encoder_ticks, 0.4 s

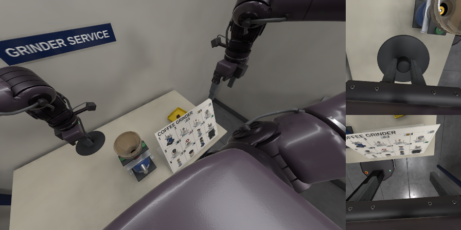R joints 29 140 -16 126 -77 46 112, 283 -427 464, 0 0 -100, 0 -100 0, 110. L joints 117 21 -117 93 -72 24 -109, 505 89 315, 0 1 -100, -100 -1 0, 26. Torso joints 806. Base. Camera 115 -49 752, 50 -39 -77, -62 -79 0
2372,3642,1866,3483,1170,2575,3317,110,3378,2285,714,3110,1232,2318,804,26,806,0,0,2048

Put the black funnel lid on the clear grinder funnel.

2371,3642,1869,3483,1170,2577,3318,110,3504,2188,761,3174,1247,2441,971,0,805,0,0,2048
